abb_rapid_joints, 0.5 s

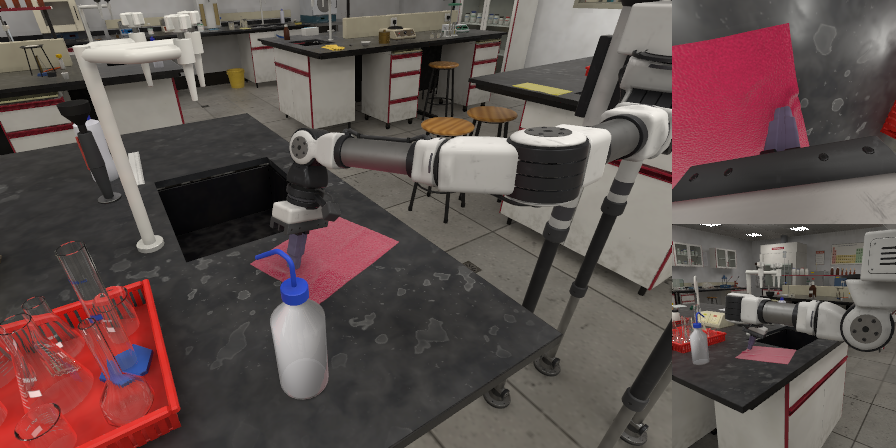R joints -11 92 97 78 -75 -83 2, 840 -260 30, 30 10 -95, 90 31 32, 0. Torso joints 639. Camera 1053 294 481, -41 -74 -53, -86 50 -3
MoveAbsJ [-10.8,92.1,96.8,77.9,-75.0,-82.7,1.7], vmax, fine, tool0;
g_MoveTo 0.0;
Set_torso [639.0];

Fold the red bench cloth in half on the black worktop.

MoveAbsJ [-7.3,88.8,91.3,61.5,-86.0,-87.1,17.0], vmax, fine, tool0;
g_MoveTo 24.0;
